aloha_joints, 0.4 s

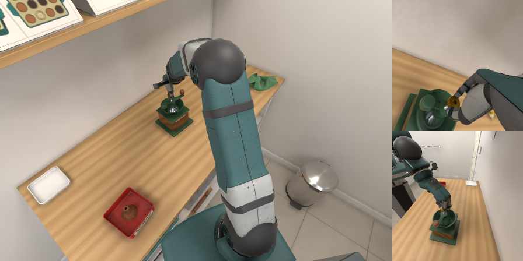R joints 1 35 94 15 0, 700 2 202, 0 0 -100, 100 -2 0, 12, tips 15 29 124, 15 65 125, 6 45 64. Torso joints 737. Camera 11 145 803, 58 -23 -78, -37 -93 0
[0.021, 0.603, 1.632, 0.259, 0.004, 0.12, 0.015, 0.029, 0.124, 0.015, 0.065, 0.125, 0.006, 0.045, 0.064, 0.737]

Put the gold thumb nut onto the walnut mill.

[0.024, 0.608, 1.636, 0.245, 0.000, 0.00, 0.016, 0.040, 0.121, 0.017, 0.054, 0.122, 0.006, 0.045, 0.064, 0.737]
